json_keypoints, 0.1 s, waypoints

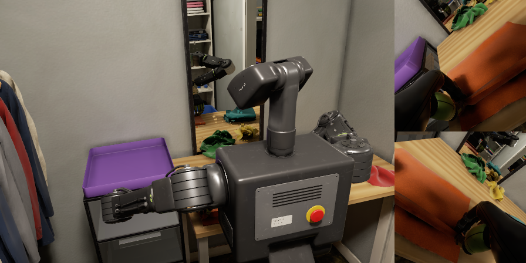R 354 -108 828, 11 -1 -99, 99 -3 11, 2, tips 12 39 123, 21 55 126, 3 58 126, -13 49 122, -28 51 109. L 359 107 831, 11 0 -99, -99 5 -11, 0, tips 11 -45 122, 21 -57 127, 4 -57 126, -12 -48 121, -27 -50 110. Base. Camera -564 313 1580, 90 -18 -40, -22 -97 -6
{"right": {"points": [341.7, -107.2, 947.7, 343.4, -107.7, 827.2, 365.3, -108.4, 829.6], "thumb": [11.7, 39.3, 123.3], "index": [20.6, 55.3, 125.7], "middle": [3.5, 57.5, 126.4], "ring": [-13.0, 49.2, 121.9], "little": [-27.8, 50.8, 109.1]}, "left": {"points": [345.2, 108.0, 950.7, 348.7, 107.9, 830.4, 368.5, 106.9, 832.6], "thumb": [11.5, -45.2, 121.7], "index": [20.6, -56.9, 126.8], "middle": [4.3, -56.9, 126.3], "ring": [-12.5, -47.7, 121.4], "little": [-27.5, -49.7, 109.5]}, "base": [0.0, 0.0, 0.000]}

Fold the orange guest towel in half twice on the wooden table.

{"right": {"points": [341.9, -107.1, 948.3, 344.5, -107.7, 828.0, 364.4, -108.3, 830.0], "thumb": [16.4, 53.4, 117.8], "index": [20.3, 46.2, 122.1], "middle": [4.4, 50.9, 123.6], "ring": [-13.0, 49.5, 121.8], "little": [-27.8, 51.2, 109.1]}, "left": {"points": [345.5, 108.3, 949.9, 348.6, 108.4, 829.5, 368.4, 107.3, 831.6], "thumb": [19.2, -72.4, 107.1], "index": [19.7, -32.7, 115.8], "middle": [5.0, -44.0, 119.8], "ring": [-12.5, -47.6, 121.4], "little": [-27.5, -49.6, 109.5]}, "base": [-0.3, -0.1, 0.000]}
